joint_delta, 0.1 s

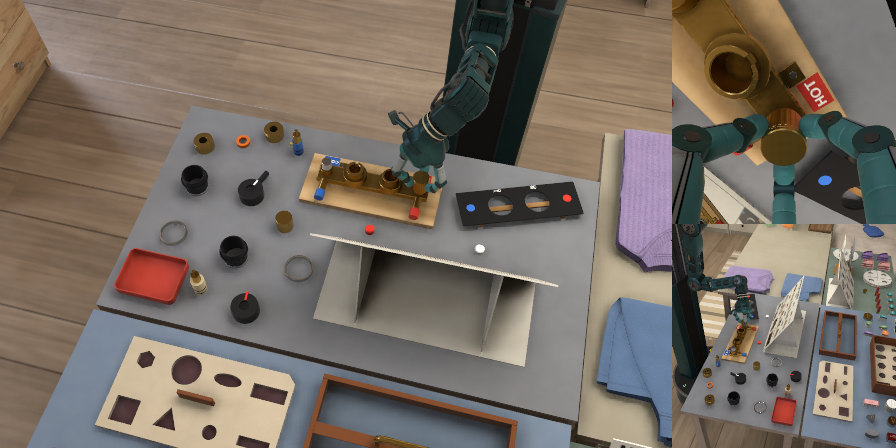R joints -8 -12 122 -35 -88 -123, 343 -27 71, 1 0 -100, -58 81 0, 30, tips 0 -23 152, 20 11 152, -21 12 152. Torso joints 773. Base. Camera 1197 227 1321, -46 -25 -85, -43 90 -3

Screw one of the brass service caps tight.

R498503497494491513485t500512495i487492493m513493494
